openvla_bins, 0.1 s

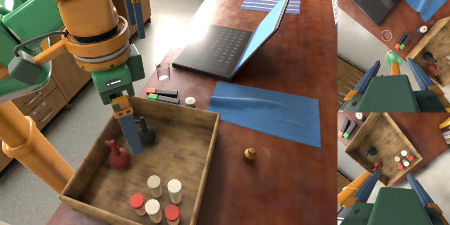R -67 23 357, 6 65 75, 38 68 -63, 80. L -93 -248 625, 6 66 75, 38 68 -63, 80. Camera 549, -7 -66 -75

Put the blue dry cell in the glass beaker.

128 133 133 128 128 128 255 128 133 133 128 128 128 255
